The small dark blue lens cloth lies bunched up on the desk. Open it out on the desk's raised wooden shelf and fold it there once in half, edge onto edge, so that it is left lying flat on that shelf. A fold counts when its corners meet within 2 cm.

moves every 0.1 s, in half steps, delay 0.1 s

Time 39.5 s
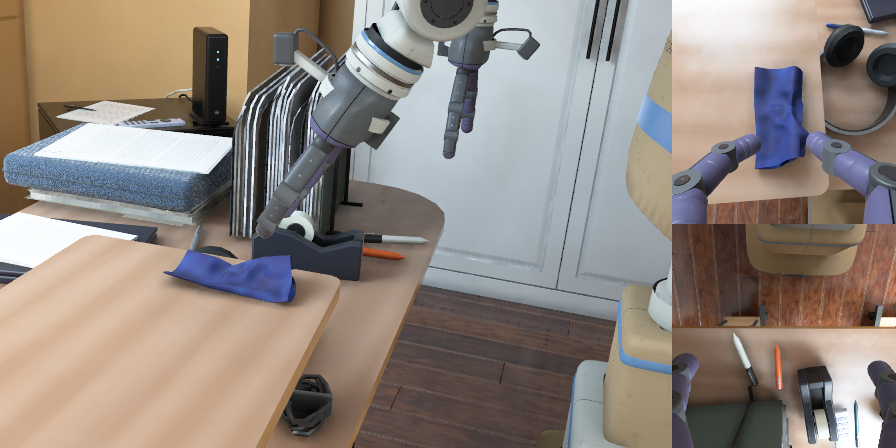C520 R547565528500600500470500404126t500426646i500574647e575478572 L493561428451586513525500597034t500525646i500475647e547487372

L509514509484500504500
L516530514471500508500
L514534518469500508500
L512532515473500507500
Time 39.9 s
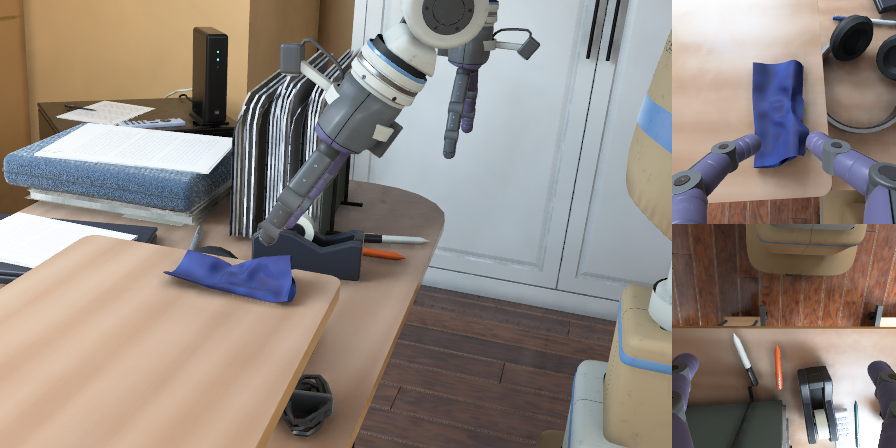C520 R547565528500600500470500404126t500426646i500574647e575478572 L495565430449586501525514596034t500525646i500475647e539483384

L509530507479500507500
L504526502485500506500
L502516500490500503500
hold
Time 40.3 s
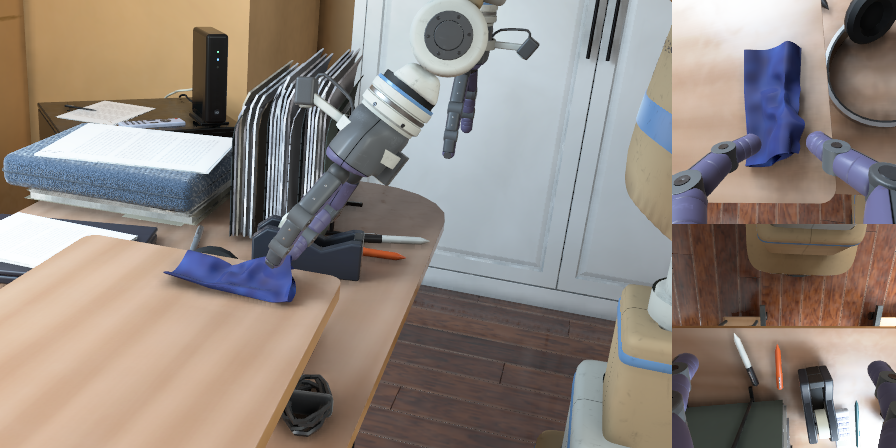C520 R547565528500600500470500404126t500426646i500574647e575478571 L495572430445583489524528593034t500525646i500475647e533483396

hold
L504496502
L504494502504500500500t500494500i500507500
L502484500516494496500t500498500i500503499
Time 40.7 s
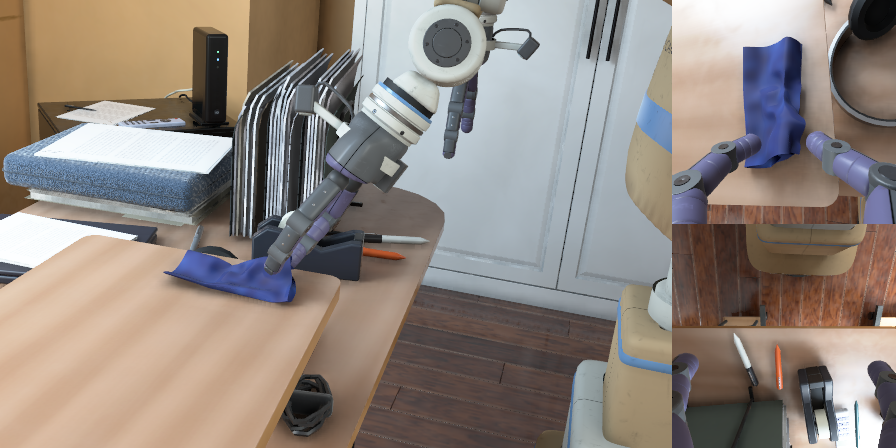C520 R547565528500600500470500404126t500426646i500574647e575478571 L495572430445583489524529593034t500525646i500475647e533483396

L500474496527490493500t500495499i500509498
L499472494534486494500t500495500i500505500
L499478492536484494500t500496500
L499488492536484494500t500496501i500503501
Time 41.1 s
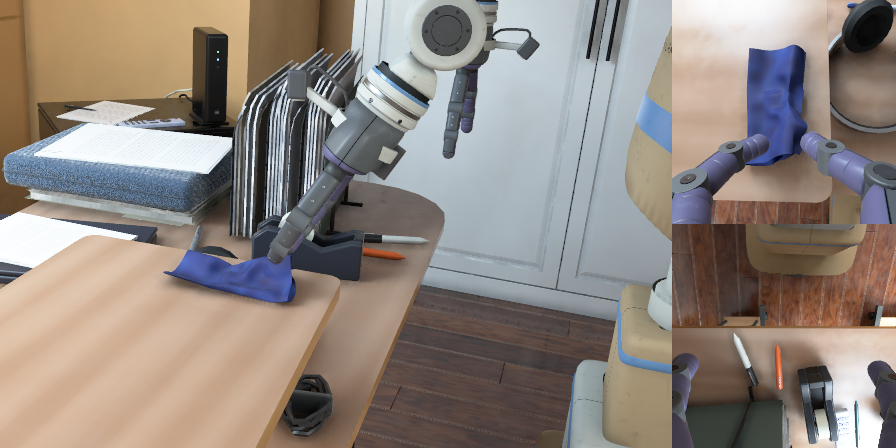C520 R547565527500600500470500404126t500426646i500574647e575478571 L495568430449586501517509598020t500519646i500482646e541486380

L499498490536484496500t500499499i500503499
L499506488534484498500t500494498i500509497
L499512490532482498500t500497499i500504499
L499516494530480500500t500494499i500508498
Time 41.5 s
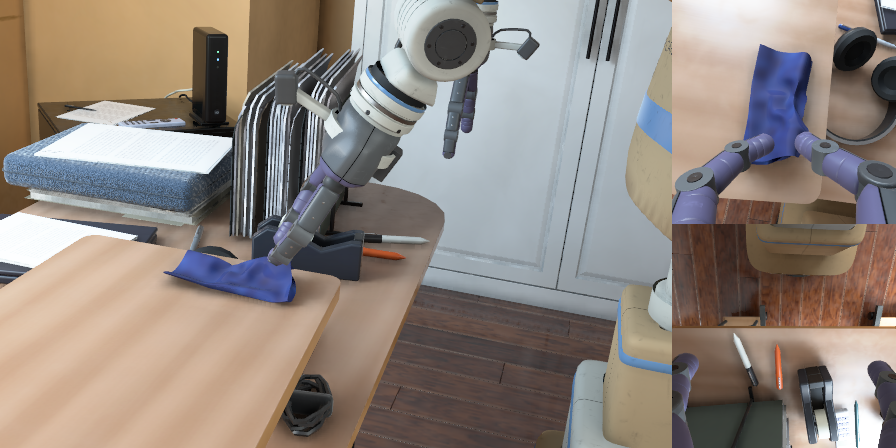C520 R547565528500600500470500404126t500426646i500574647e575478572 L494569428451585517505484598010t500514645i500488645e549495367

L502518498526480501500t500503501i500497501
L502514500516482500500t500502502i500496502
L504512502506488499500i500495502
L503506506488494499500
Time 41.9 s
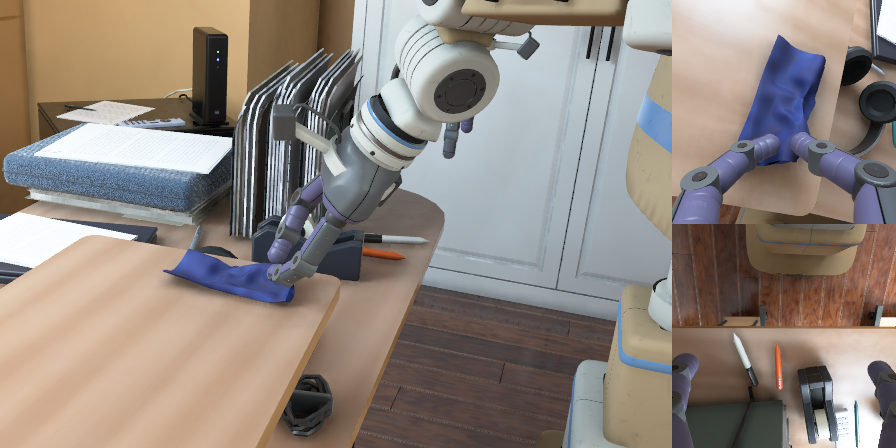C520 R547565528500600500470500404126t500426646i500574647e575478572 L494572427448582523492469595011t500515646i500487646e551500364

L503504506474498499500
L503500506468500498500
L503500506465500496500
L503500506465500496500
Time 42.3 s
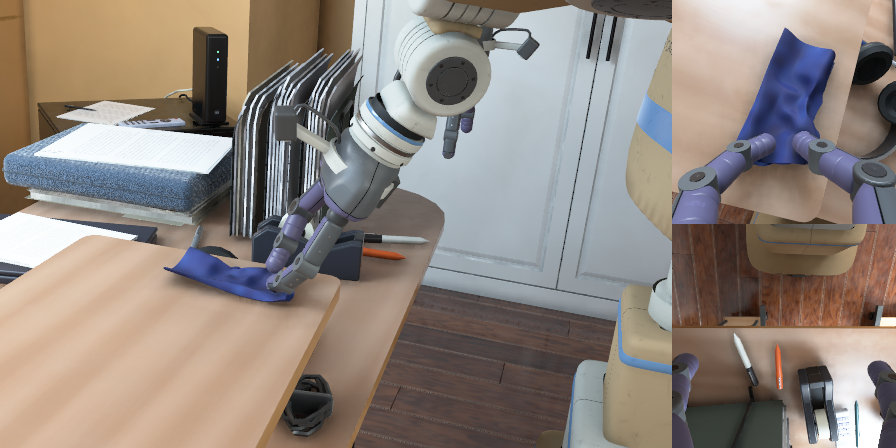C520 R547565528500600500470500404126t500426646i500574647e575478572 L494574427449586507490486599012t500515647i500486647e541492377

L503500506470500498500
L502498502482500500500e477480557
L502496500492500501500
L504496500t500500499
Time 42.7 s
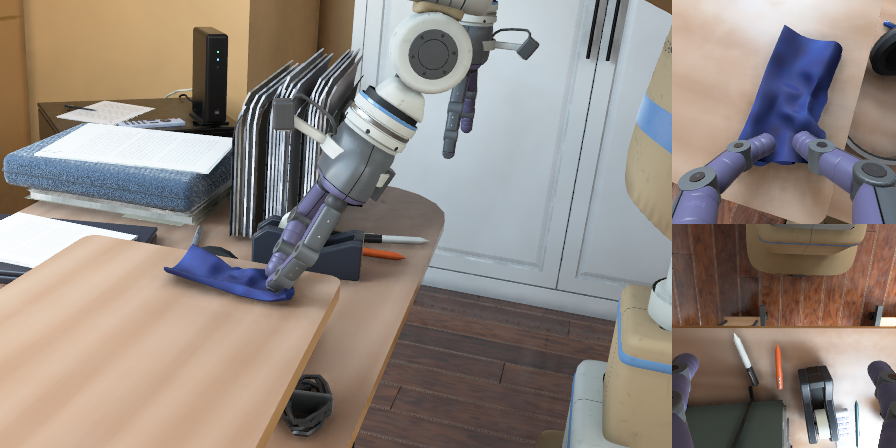C520 R547565528500600500470500404126t500426646i500574647e575478571 L494575428450586492490503599012t500515647i500486647e535487388

hold
hold
L502496500514500500500
L502496498528500501500
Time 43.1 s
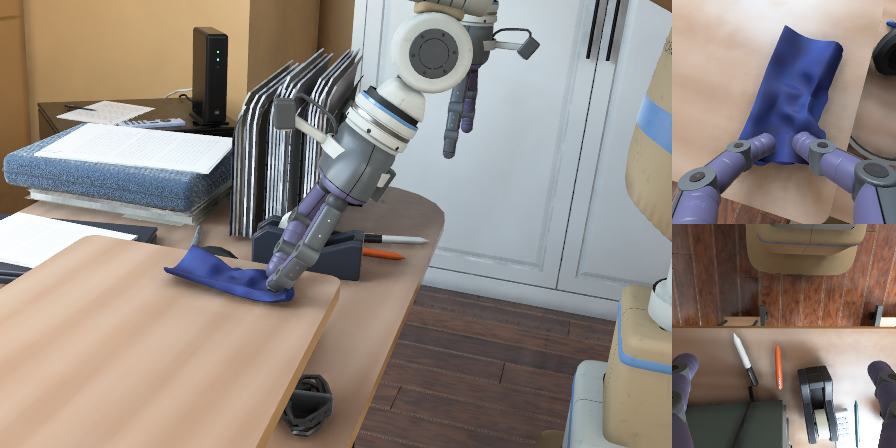C520 R547565528500600500470500404126t500426646i500574647e575478571 L494575428450586493491503600012t500515646i500486647e536488386

L503496496535500504500
L503496496533500504500e550556415
L503496492531500504500
L503496488527500503500
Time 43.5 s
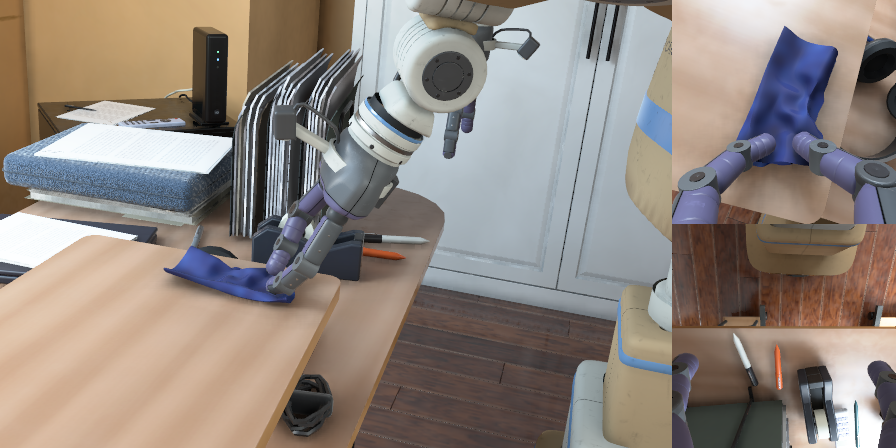C520 R548565527500600500470500404126t500426646i500574647e575478572 L494574427449585513490479597012t500515646i500486647e547498368

L500496486518500502500
L500496486
L500496486i500498500
L501496488
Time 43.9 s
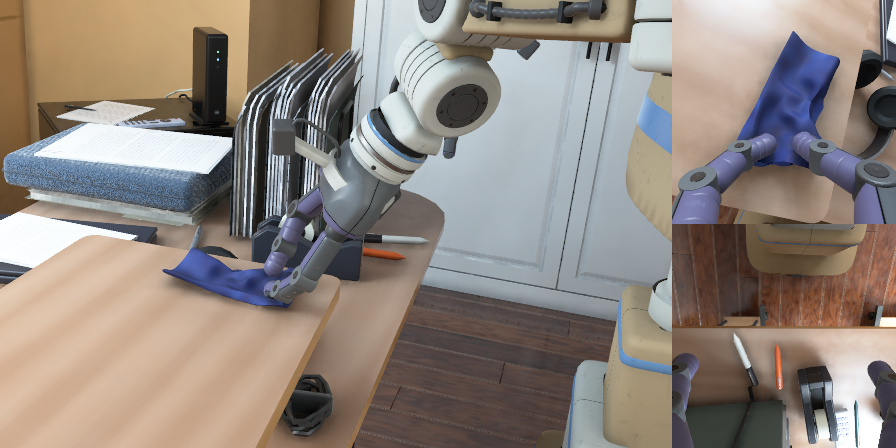C520 R547565528500600500470500404126t500426646i500574647e575478572 L494574424448582522491469595012t500515646i500487646e554503361

hold
hold
hold
L504482502t500513501i500485501
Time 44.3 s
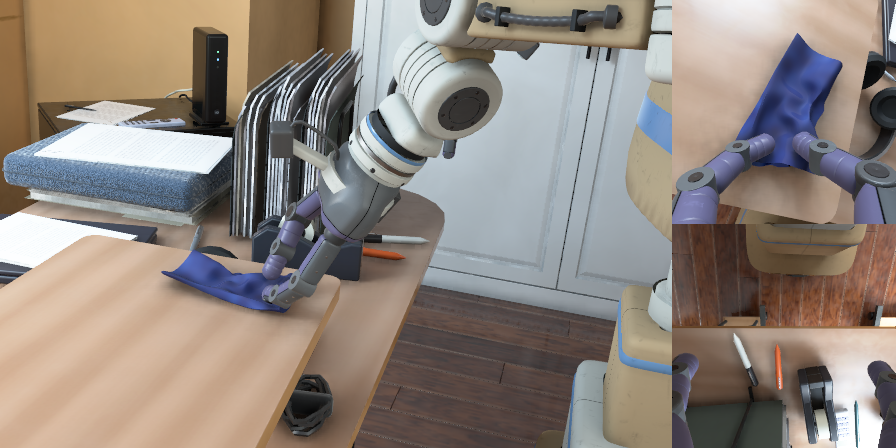C520 R547565528500600500470500404126t500426646i500574647e575478572 L493574423448582522491469595013t500515646i500485646e555504361

L502470502498502500500t500514500i500482500
L500468502490512501500t500511500i500487500
L498472504484522502500i500496500
L498476504480528502500i500501500
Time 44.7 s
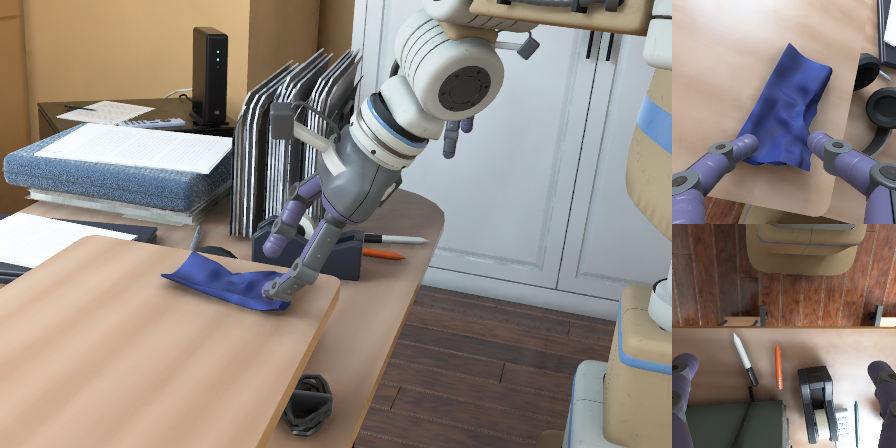C520 R548565528500600500470500404126t500426646i500574647e575478572 L493569423448583521496473596041t500528646i500470647e554501362

L497476504478530503500
L497476504478530503500
L497478506478530503500
L497478506478528503500
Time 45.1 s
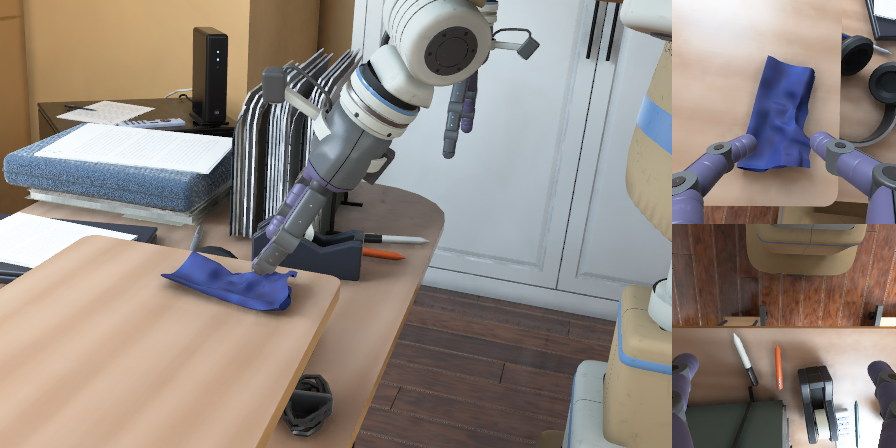C520 R547565528500600500470500404126t500426646i500574647e575478572 L492565423452585519518488598040t500528646i500472647e551498364

L497478504478526505500
L500484504488518501500
L502492502496508500500
hold
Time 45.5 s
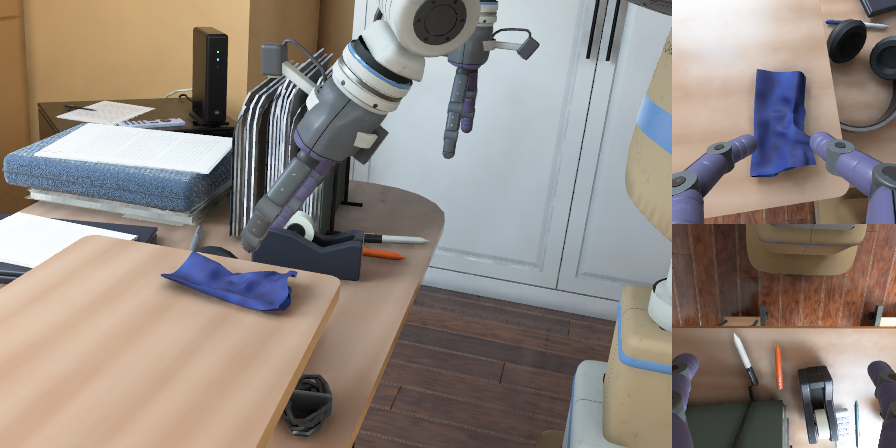C520 R547565528500600500470500404126t500426646i500574647e575478572 L491562424453587517534500594040t500528646i500472647e550495366

hold
L508506503t500494500i500506500
L513514505t500488500i500512500
L515516504t500497500i500503500
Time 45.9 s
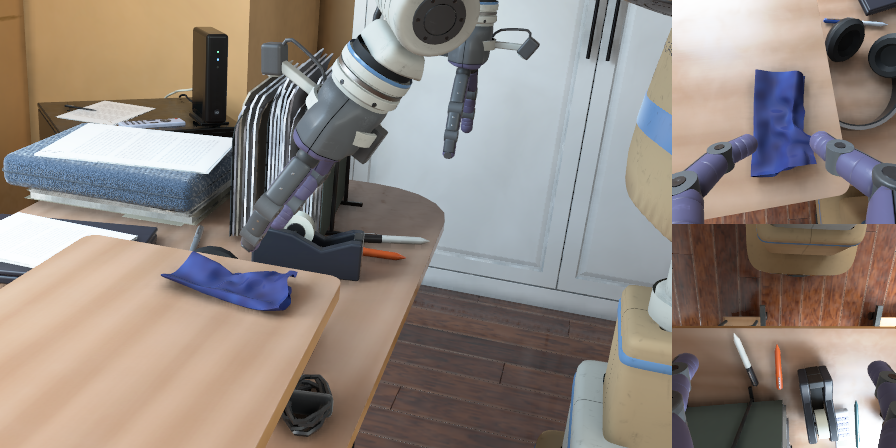C520 R547565528500600500470500404126t500426646i500574647e575478572 L492563424453587517534500594034t500525646i500474647e550496366

L515516506t500496499i500507498
L515516506500502500500t500497500i500505500
L515516506t500495499i500506499
L513516505t500493498i500510497
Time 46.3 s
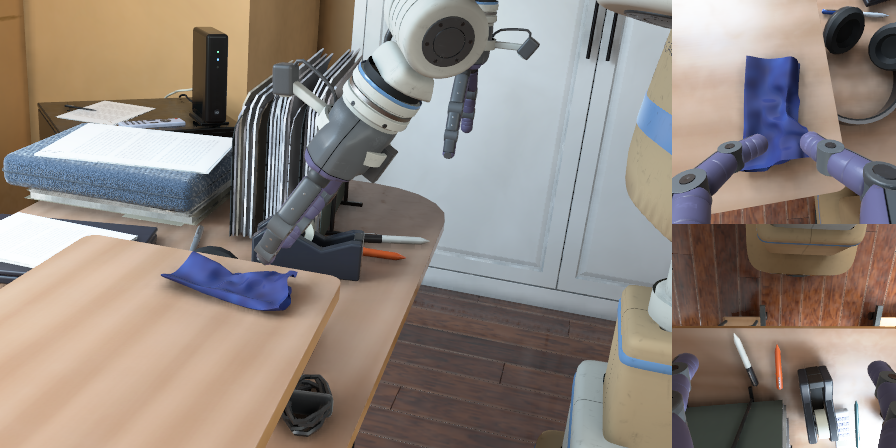C520 R547565528500600500470500404126t500426646i500574647e575478572 L494568425453587517535500594020t500519646i500482646e550497366

L510516503t500501500i500499500
L508518503t500498500i500504499e498502500
L506518501t500503501i500496502
L502518502t500498499i500503499
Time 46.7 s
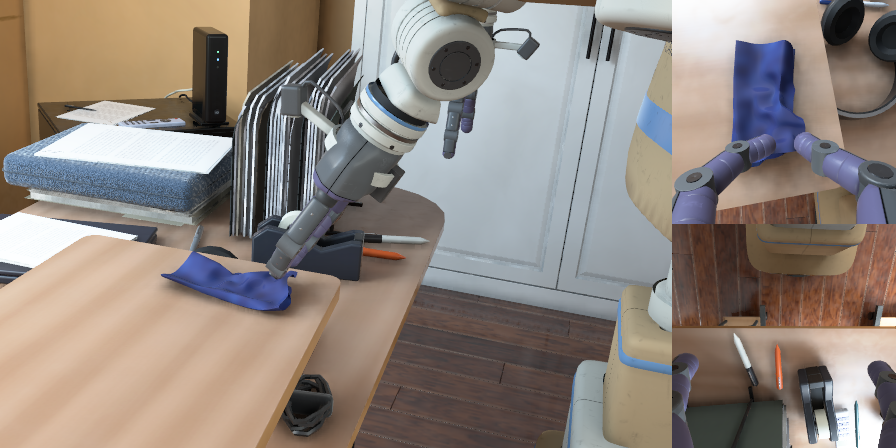C520 R547565528500600500470500404126t500426646i500574647e575478572 L496572425453587517535500594013t500516645i500486645e549498366

L502518502t500494498i500509497
Lt500499500i500501500
L504500500t500497500i500505499
Lt500495499i500507498
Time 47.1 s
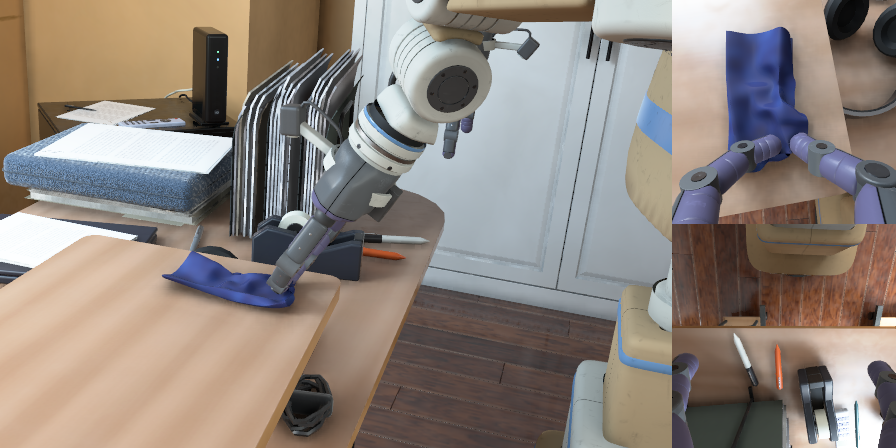C520 R547565528500600500470500404126t500426646i500574647e575478572 L496575426453587517535500594006t500513644i500490644e549500366

Lt500496499i500505499
Lt500500501i500500501
hold
hold
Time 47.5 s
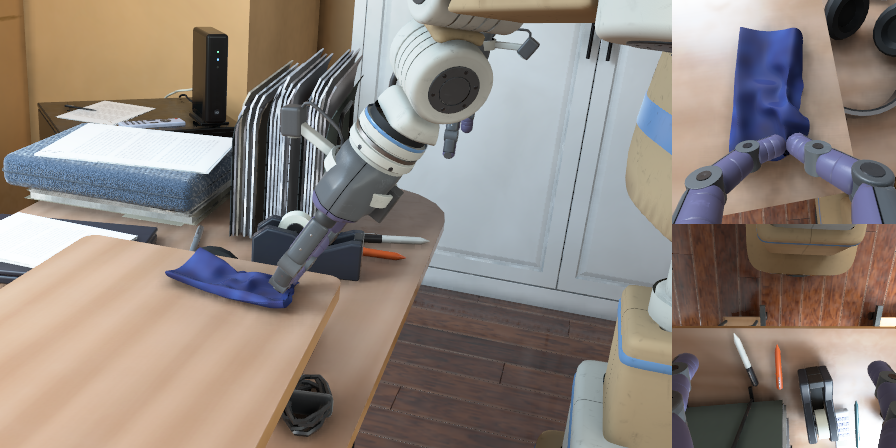C520 R547565528500600500470500404126t500426646i500574647e575478572 L496575425453587517535500594002t500511645i500492645e549500366

Li500498501
hold
Lt500499500i500501500
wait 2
Lt500499500
Li500501500
hold
Lt500499500
hold
Li500501500
L504494502
L504492502t500499500
L504486502
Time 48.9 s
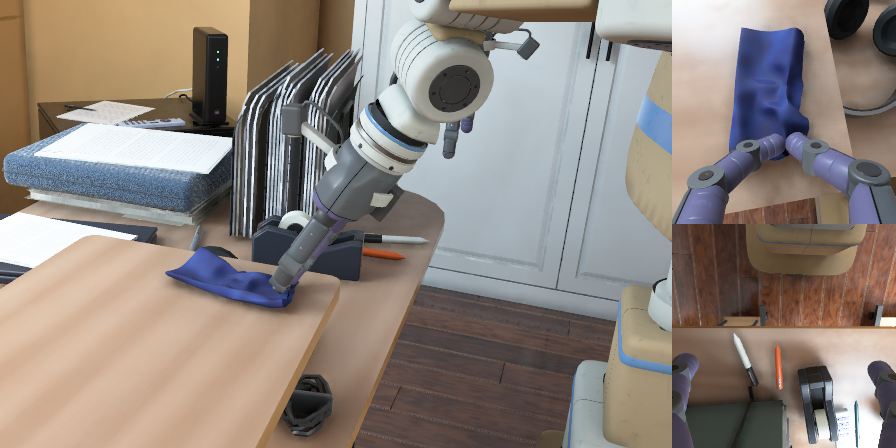C520 R547565528500600500470500404126t500426646i500574647e575478572 L496575425453587517535500594000t500509645i500494645e549499366

L504484502i500502500
L504486502t500498499
hold
hold
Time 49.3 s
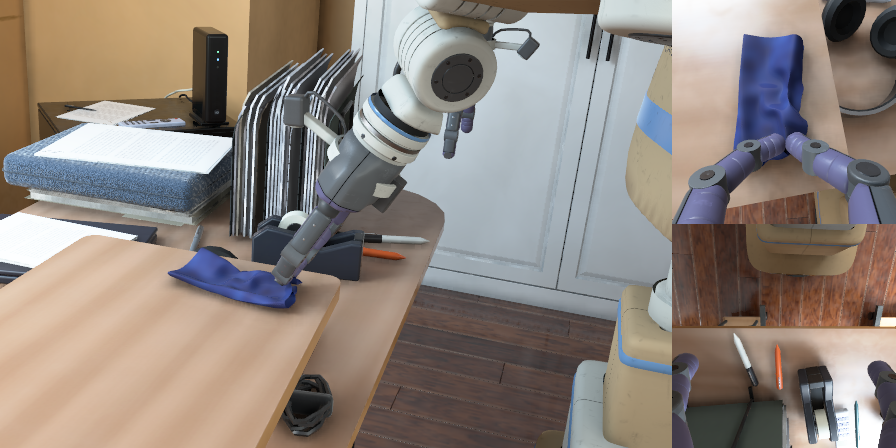C520 R547565528500600500470500404126t500426646i500574647e575478572 L496573425453587517535500594000t500509645i500494646e549499366

hold
hold
L502496502t500498500
hold
Li500503499
hold
Lt500498499
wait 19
L504496503485500506500
L505496505471500512500
L503494510463502512500
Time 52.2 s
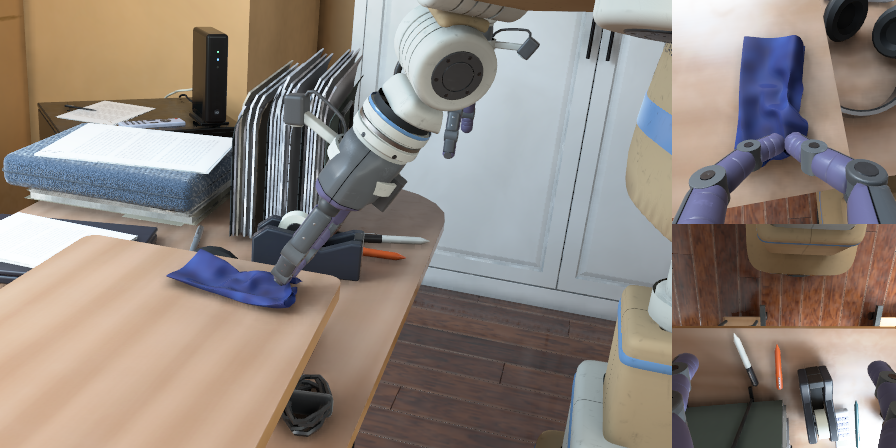C520 R548565527500600500470500404126t500426646i500574647e575478572 L496573425451586511535507594000t500508645i500493646e545495371

L503494510463500514500e439452600
L505496507463500514500e445448615
L505496507463500514500e451454631
L505496507463500512500e463460641
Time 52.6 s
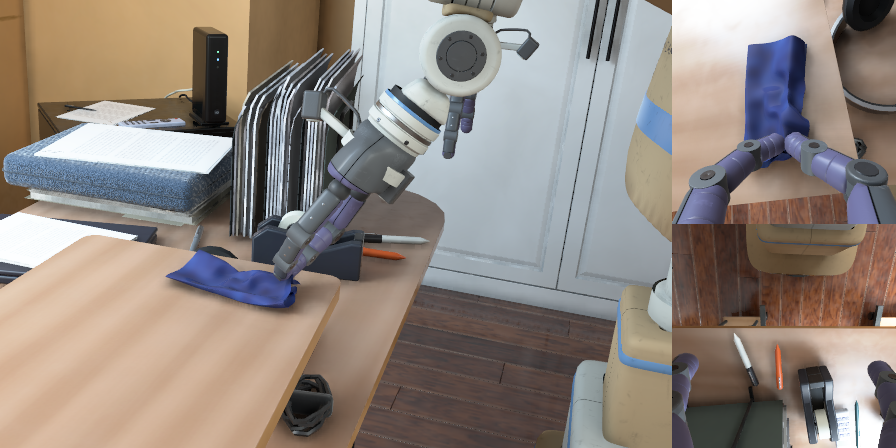C520 R547565528500600500470500404126t500426646i500574647e575478571 L496572426443581490533534588000t500508645i500493646e533485394

L505498507463500512500e474470650
L505498505465500514500e488486652
L505498505467500514500e499498647
L505498505479498509500
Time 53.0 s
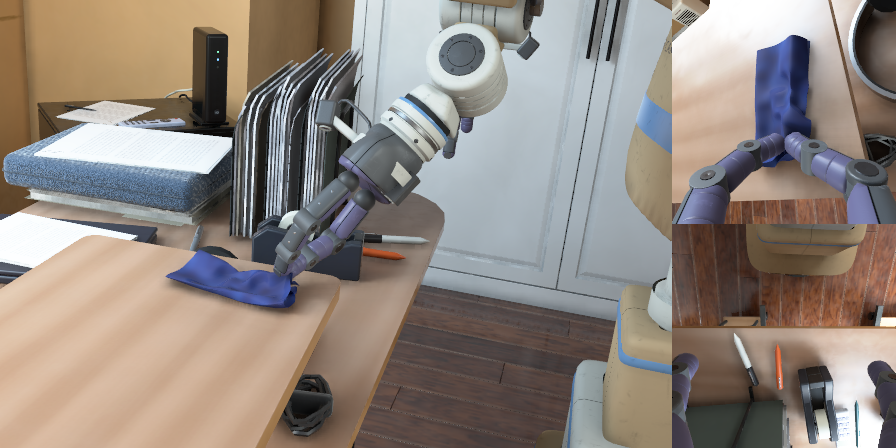C520 R547565528500600500470500404126t500426646i500574647e575478571 L496572427435570470529559576000t500508645i500494646e530481425

hold
L502498500498500500500
hold
hold
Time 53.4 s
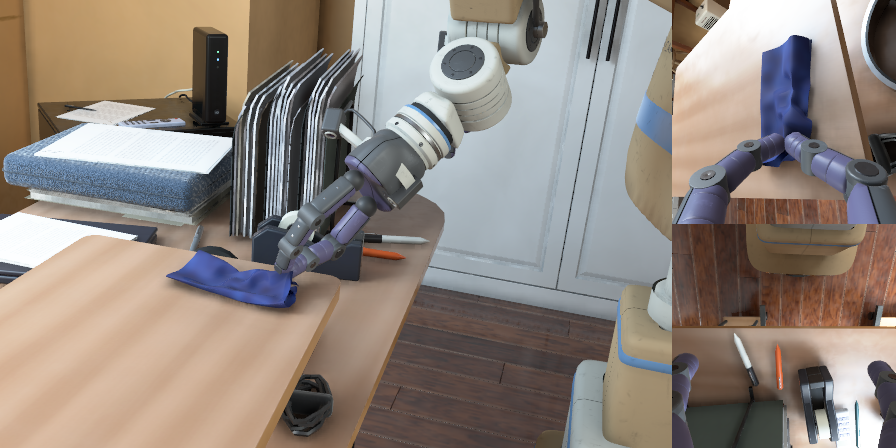C520 R548565528500600500470500404126t500426646i500574647e575478571 L496572427434566465527564572000t500508645i500494646e530481430

L504498502508500497500e504490485
L504500503515500494500t500501500i500500499
L505498505521500491500t500505500i500495500
L505496505525500491500t500508501i500491501
